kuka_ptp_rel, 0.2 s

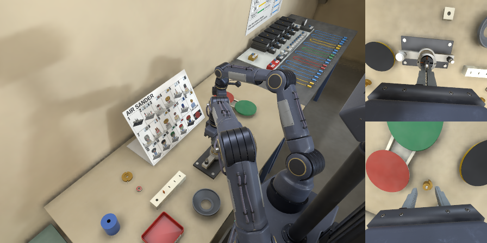R joints 18 44 3 60 -23 72 -50, 579 -405 62, 0 0 -100, -65 76 0, 46. L joints -47 48 -4 78 -13 69 50, 422 -116 121, 0 0 -100, 0 100 0, 2. Torso joints 480. Base. Camera 89 508 969, 44 -54 -72, -77 -63 -1

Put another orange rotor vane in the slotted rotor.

L: GRIP(9.1)
